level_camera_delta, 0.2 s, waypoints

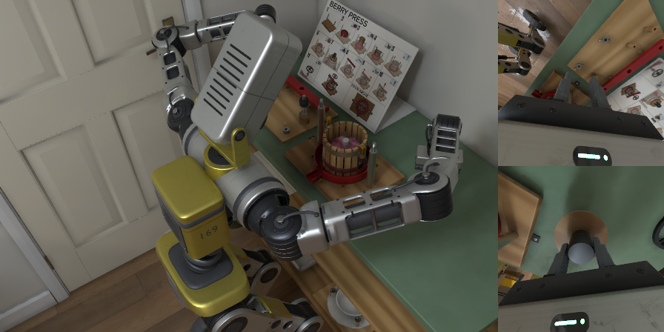R 401 1097 941, 0 100 0, 97 0 -25, 43. L -25 977 1309, 0 100 0, 48 0 88, 32. Base. Camera 1198, -7 72 69, 100 9 0

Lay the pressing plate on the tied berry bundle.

R500497500500500500490 L500500500 B500500500
